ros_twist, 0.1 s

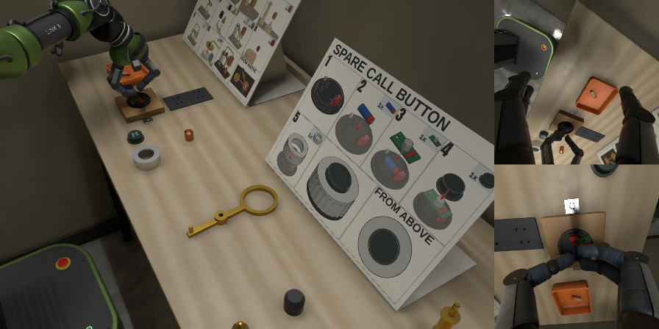R 474 36 49, -2 0 -100, -100 6 2, 5, tips 0 -12 128, 12 10 129, -12 11 129. L 416 250 117, 0 0 -100, 94 35 0, 126, tips 0 75 145, 12 -74 147, -12 -74 147. Base. Camera 202 -907 683, 39 62 -68, 84 -54 0

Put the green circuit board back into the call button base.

right_twist: {linear: {x: -0.003, y: 0.001, z: -0.003}, angular: {x: 0.00, y: 0.00, z: 0.00}}
right_gripper: {position: 0.000}
right_thumb: {thumb_x: 0.000, thumb_y: 0.013, thumb_z: 0.003}
right_index: {index_x: 0.000, index_y: -0.022, index_z: 0.001}
right_middle: {middle_x: 0.000, middle_y: -0.019, middle_z: 0.002}
left_twist: {linear: {x: 0.000, y: 0.000, z: 0.000}, angular: {x: 0.00, y: 0.00, z: 0.00}}
left_gripper: {position: 0.126}
left_thumb: {thumb_x: 0.000, thumb_y: 0.000, thumb_z: 0.000}
left_index: {index_x: 0.000, index_y: 0.000, index_z: 0.000}
left_middle: {middle_x: 0.000, middle_y: 0.000, middle_z: 0.000}
cmd_vel: {linear: {x: 0.000, y: 0.000}, angular: {z: 0.00}}
